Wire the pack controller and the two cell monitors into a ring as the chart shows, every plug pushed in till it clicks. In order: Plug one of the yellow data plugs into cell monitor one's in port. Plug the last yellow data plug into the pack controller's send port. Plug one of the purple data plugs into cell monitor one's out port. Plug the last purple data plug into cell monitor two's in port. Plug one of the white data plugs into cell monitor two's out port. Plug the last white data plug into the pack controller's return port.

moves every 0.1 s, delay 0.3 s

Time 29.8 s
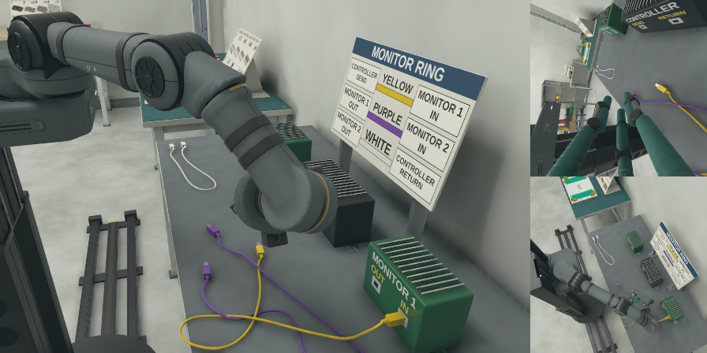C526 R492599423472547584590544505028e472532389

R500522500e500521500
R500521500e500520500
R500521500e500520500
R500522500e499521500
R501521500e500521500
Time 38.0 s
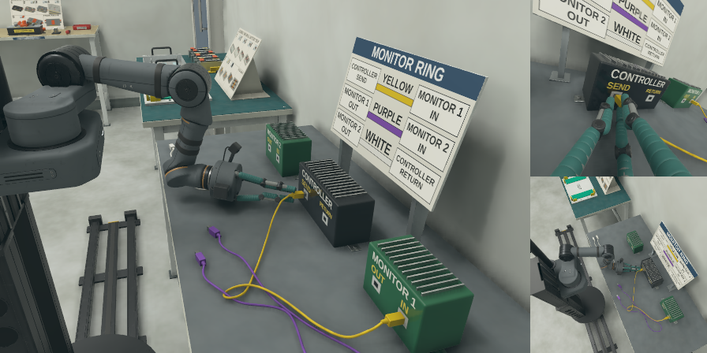C526 R517626481597509479498411454017e457562497

R510501506
R512500507
R512500507
R501501500500500500500
R501501501500498500500
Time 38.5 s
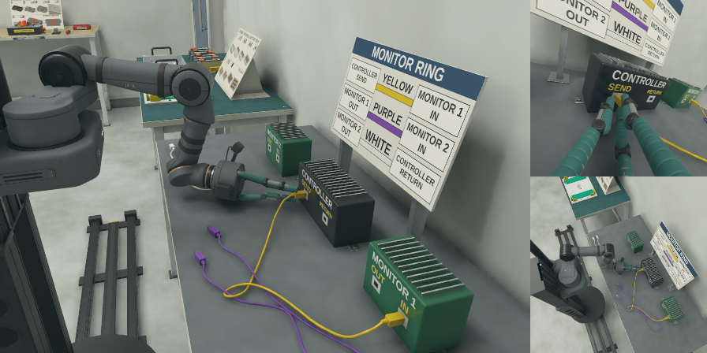C526 R519627482597509477497411454017e458562499

hold
hold
hold
hold
R500500502
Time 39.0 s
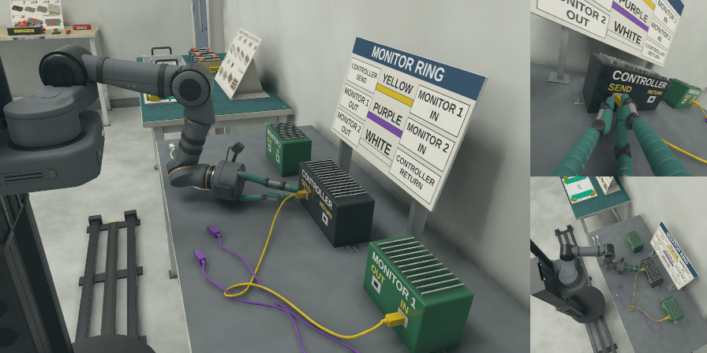C526 R519627482597509478497411454017e458562498

R499500501500498500515
R499500501500498500511
hold
hold
R498500500
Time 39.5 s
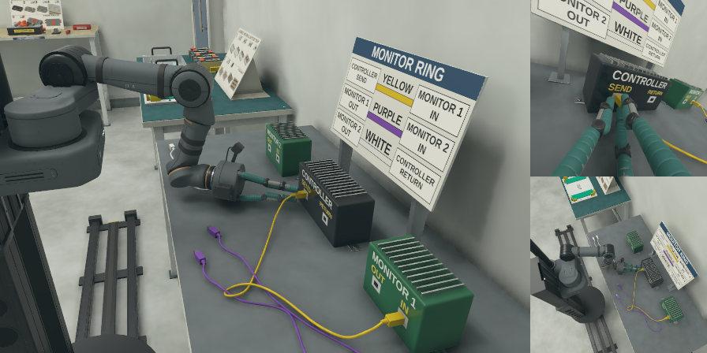C526 R519627482598508480498411454021e458563497

R489497502
R479493504500500501500
R475483506501496505500
R477473506503492509500
R481467502505488514500
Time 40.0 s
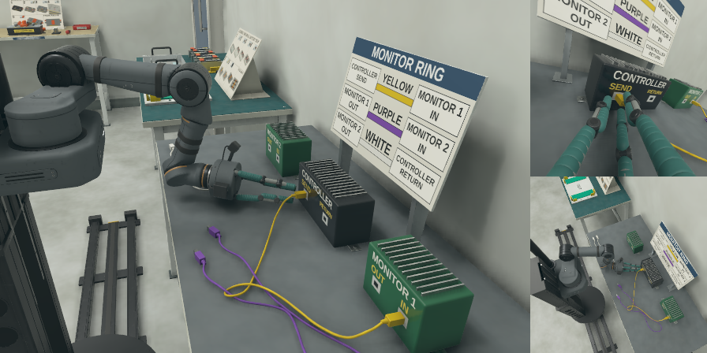C526 R514625483598510480499411454028e455561498

R484468497506485517500
R486478491506483518500e480430431
R487490486506482518500e470440433
R485497482507482518500e469450441
R485502480507482519500
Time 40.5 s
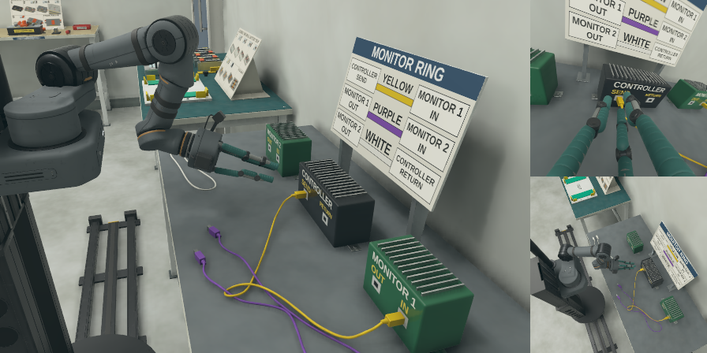C526 R503610483593537504534420450028e449526475

R485504477506482519500e482467467
R485506475506482520500e493477474
R483505474505483520500
R485505473505483520500
R486505474505483520500
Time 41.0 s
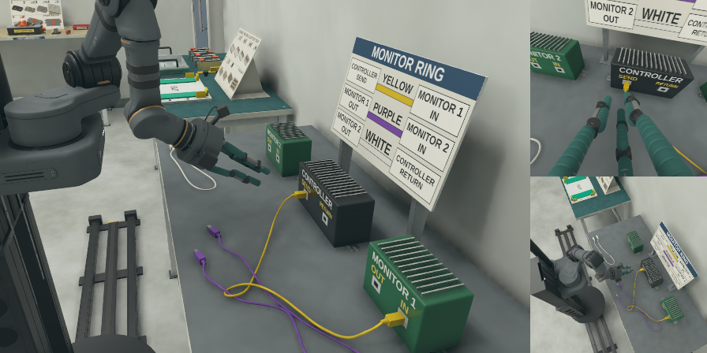C526 R495610473568563538573445460028e439506452

R485504474506483520500
R484502475506483519500
R484502475506483519500
R485502475506483519500
R485502475506483520500
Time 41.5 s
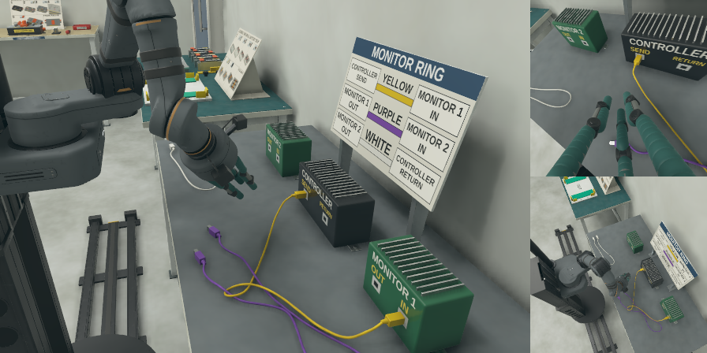C526 R487612460526576560596479484028e452503436

R484502476506483520500
R485502476506484519500
R485504477505484519500
R485506479505484518500
R486512486506485517500
